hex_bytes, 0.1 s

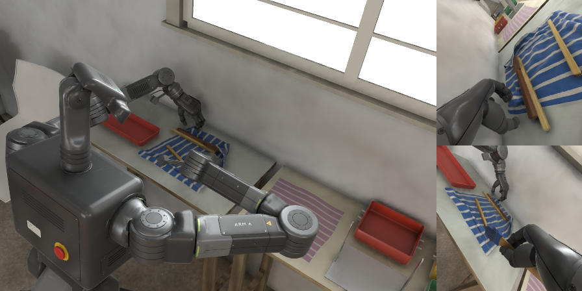R 13 883 896, 8 98 16, 22 -17 96, 0, tips 31 49 120, 25 59 127, 7 44 122, -10 43 56, -22 42 51. L -43 953 1266, 13 98 12, -89 6 44, 41, tips 15 -19 125, 24 -75 125, 6 -75 125, -10 -40 66, -22 -39 59. Base. Camera 1757, 4 64 77, 100 -7 0

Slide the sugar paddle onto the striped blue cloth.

800800800800800800FFF8008008008008008008008008008008008008008008007F68007AD8008008007A9800800800800800800800800800800800800800800800800800800
